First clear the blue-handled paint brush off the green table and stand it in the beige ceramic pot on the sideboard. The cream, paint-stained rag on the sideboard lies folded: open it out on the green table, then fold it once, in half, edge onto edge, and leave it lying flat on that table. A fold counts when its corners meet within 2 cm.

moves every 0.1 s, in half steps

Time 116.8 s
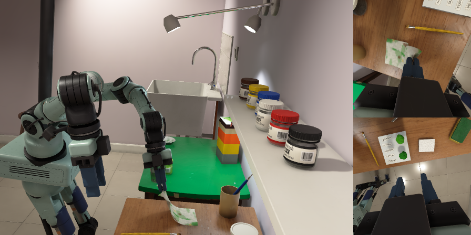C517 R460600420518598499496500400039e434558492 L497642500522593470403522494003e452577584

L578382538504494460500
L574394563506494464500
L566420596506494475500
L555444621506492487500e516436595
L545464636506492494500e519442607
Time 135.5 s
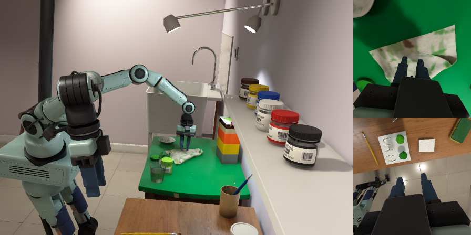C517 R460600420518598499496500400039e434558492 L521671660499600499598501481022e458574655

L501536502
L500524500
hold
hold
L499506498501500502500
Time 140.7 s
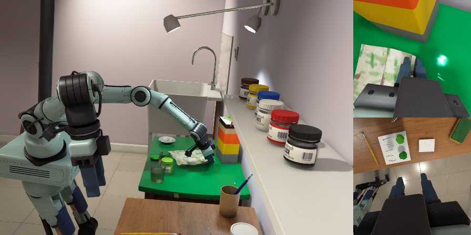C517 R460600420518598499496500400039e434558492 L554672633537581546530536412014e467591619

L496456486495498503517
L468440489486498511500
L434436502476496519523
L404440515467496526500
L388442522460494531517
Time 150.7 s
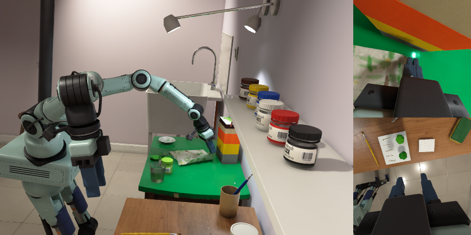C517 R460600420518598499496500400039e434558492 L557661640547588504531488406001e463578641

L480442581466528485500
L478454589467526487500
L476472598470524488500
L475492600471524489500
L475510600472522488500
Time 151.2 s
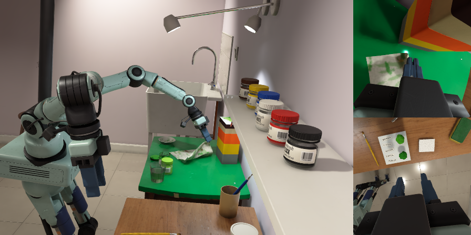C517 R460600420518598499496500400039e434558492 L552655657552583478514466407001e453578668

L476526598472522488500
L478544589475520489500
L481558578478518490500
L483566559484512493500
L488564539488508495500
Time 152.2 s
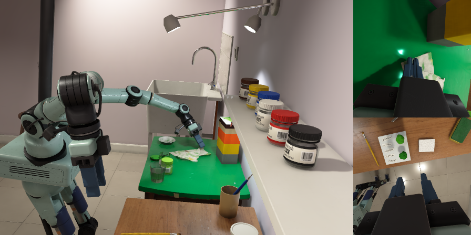C517 R460600420518598499496500400039e434558492 L547672675553573457499450413001e448606678

R500500500
hold
hold
L500500500500500500512
hold
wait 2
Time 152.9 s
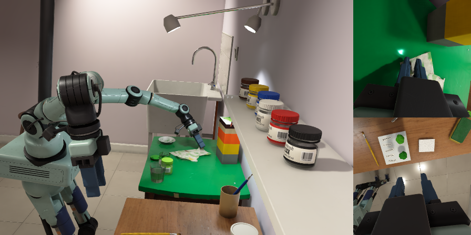C517 R460600420518598499496500400039e434558492 L547672675553573457499450413013e448606678

L495486503501500502503
L489460509504500502500
L475442496510498508516e475422533
L452438470517496520500e471384529
L431446438524494532517
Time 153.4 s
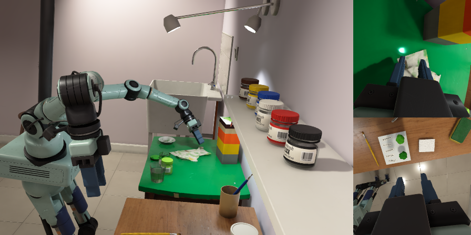C517 R460600421518598499496500400039e434558492 L544665675550577461501454411032e445597682

L415452415529492541500
L405454405532490546516
L398454402534488550500
L396452401534488550516
L398450402534486550500
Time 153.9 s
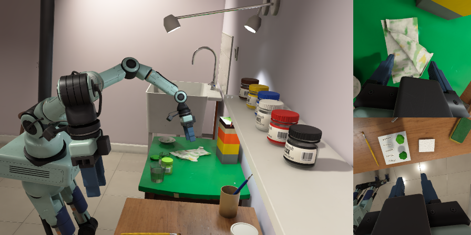C517 R460600420518598499496500400039e434558492 L527656657527594481518475405081e445567672

L404450408533488548509
L417456419529490541500
L435464436524492532500
L460478459515496521500
hold
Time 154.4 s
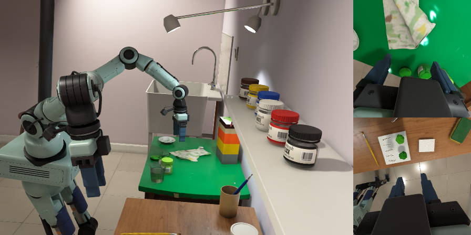C517 R460600420518598499496500400039e434558492 L512648642502600499528499404090e446554658

L493496492
hold
hold
L515512498502482499490
L530524496502464496476
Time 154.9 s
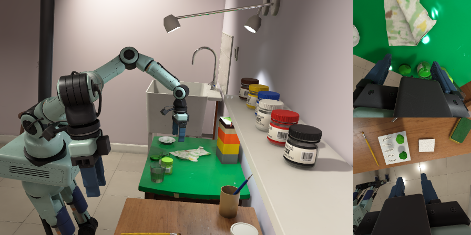C517 R460600420518598499496500400039e434558492 L511647641500600501529500404090e447554657

L548538495504442495500e538540478
L560544495506430494463
L565550496508422493500
L570550496509418492460
L570552496509418492472
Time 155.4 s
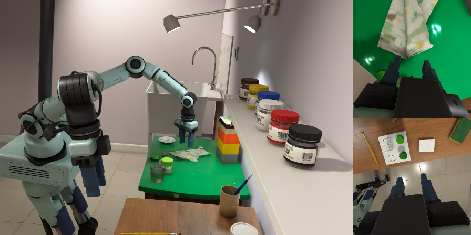C517 R460600420518598499496500400039e434558492 L522655640502600505568502427050e455564650

L569552494509418492476
L567550495509420492500
L562550496508424493495
L554548496506436494500
L540546497506450494500
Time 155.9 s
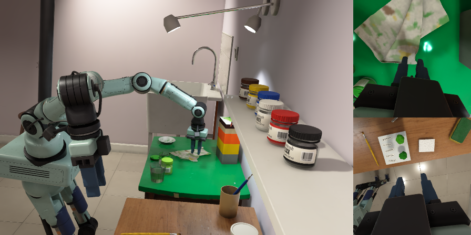C517 R460600420518598499496500400039e434558492 L536666640501599512597502475021e464581639

L524544497504468495500
L514542501
L505540501
L504536502
L501526502
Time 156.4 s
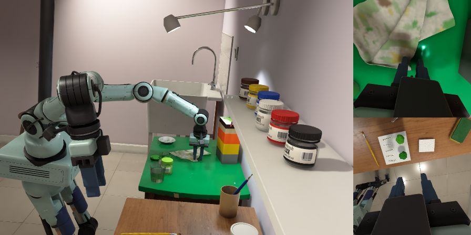C517 R460600420518598499496500400039e434558492 L538674639502599514599500485021e466591636

hold
hold
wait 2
L496504500500500500494
L494504501500500500491
L492504502
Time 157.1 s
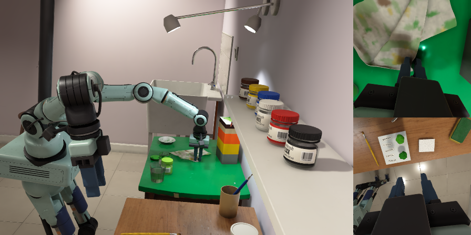C517 R460600420518598499496500400039e434558492 L538675640502599514599500485012e466591636

L494504501500500500488
L491502501
L488500503
hold
L492498502
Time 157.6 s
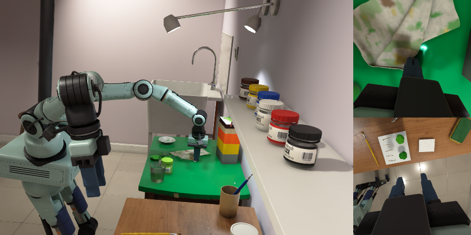C517 R460600420518598499496500400039e434558492 L536675640502599514599500485002e466588637

L493486504
L491474505
L490462506
L488460507
L491470505
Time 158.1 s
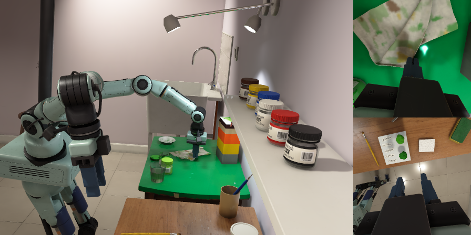C517 R460600420518598499496500400039e434558492 L535670641502599514599500485002e465582638

hold
hold
hold
hold
L496488505491516493500
L493474509483532487500e473448557
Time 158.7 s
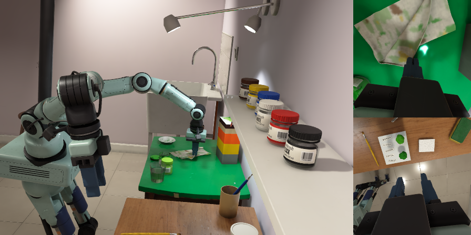C517 R460600420518598499496500400039e434558492 L534668641503599513599500484002e464580639

L486460515474548480500e456428586
L477452520471556478500e444428602
L463452529469562474500e430432613
L451454536469564474500e420444621
L439464543469564474500e412462626
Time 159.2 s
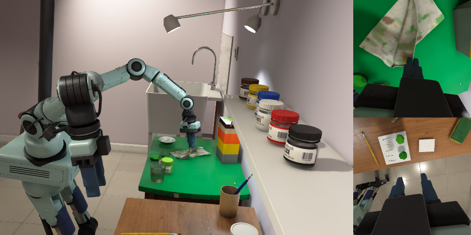C517 R460600420518598499496500400039e434558492 L529660646518598491585480452002e453566658

L431476548469564474500
L427494550468564473500
L425514551469564472500
L430534551470560473500
L436552545474552476500
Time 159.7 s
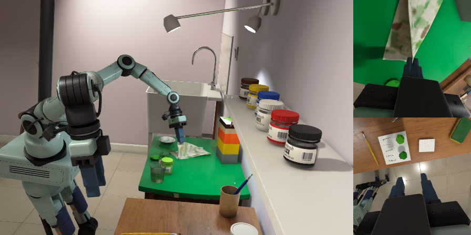C517 R460600420518598499496500400039e434558492 L515659655525589462554455429002e436568682

L450562537480540482500
L464564526486528488500
L479558515
L486552508
L493536504
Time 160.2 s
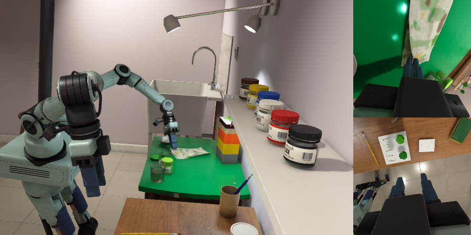C517 R460600420518598499496500400039e434558492 L508670660523583449535444425002e431582692

hold
hold
hold
hold
L500500500500500500512
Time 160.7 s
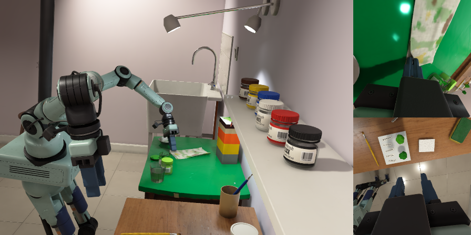C517 R460600420518598499496500400039e434558492 L507673660523583449535444425003e431583692

hold
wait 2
L498496501
L498472508503502501500
L498446513509502504532
L513422502528502512500
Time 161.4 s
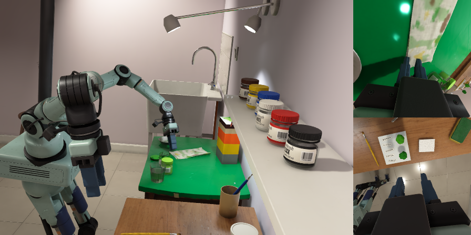C517 R460600421518598499496500400039e434558492 L507670661523584450535445424014e431581692

L529412483548502523540e551396414
L546408468564500530531
L553406464571500530536
L552414470566498526500
L541428476554498521500
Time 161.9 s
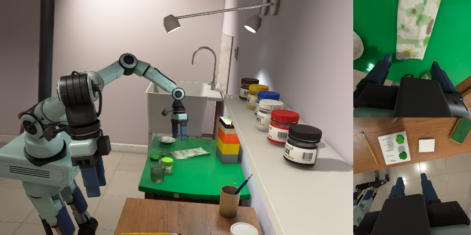C517 R460600420518598499496500400039e434558492 L515653656507599484540483410090e443563672

L528452484536498514500
hold
hold
hold
hold
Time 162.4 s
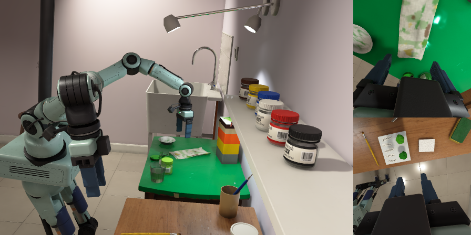C517 R460600420518598499496500400039e434558492 L518647654500600500542500409090e448562663

hold
hold
hold
hold
hold
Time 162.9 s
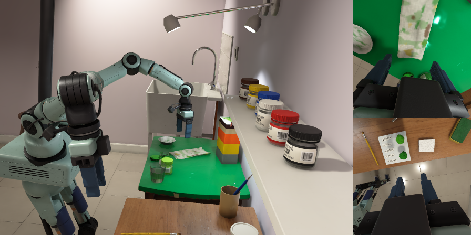C517 R460600420518598499496500400039e434558492 L518647654501600500542500409090e448562663

hold
hold
hold
hold
hold
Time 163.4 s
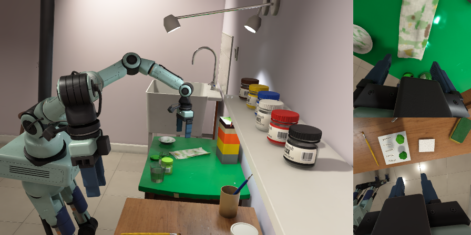C517 R460600420518598499496500400039e434558492 L518647654501600500542500409090e448562663

done
